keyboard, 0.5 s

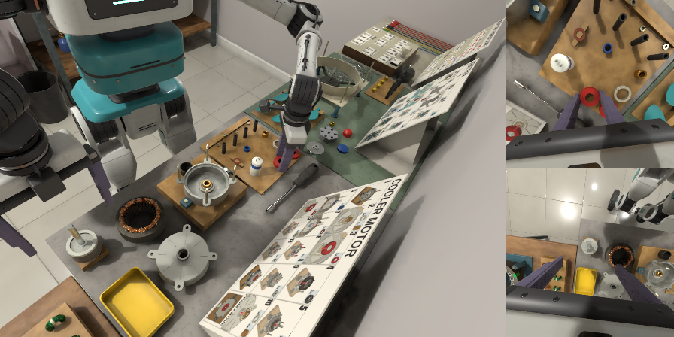R -259 483 250, 0 100 0, 64 0 77, 128. L 175 638 572, 1 100 0, -8 0 100, 47. Base. Camera 654, 10 76 64, 99 -13 0

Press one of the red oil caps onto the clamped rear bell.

L> a33 r61 s19 x10
